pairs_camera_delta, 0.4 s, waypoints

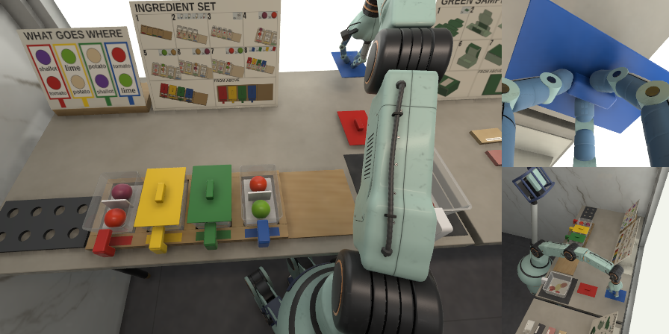R 338 -355 744, 2 48 88, -6 -87 48, 16, tips 0 -20 145, 13 6 146, -13 6 146. Base. Head -29 57. Camera 528, 0 -54 -84

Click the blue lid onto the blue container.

position x=-95 y=+103 z=-73 rotation rx=-0.6 ry=+1.0 rz=-0.7 grip=+4 thumb thumb_x=+0 thumb_y=+25 thumb_z=-15 index index_x=-36 index_y=-17 index_z=-30 middle middle_x=+34 middle_y=-17 middle_z=-28
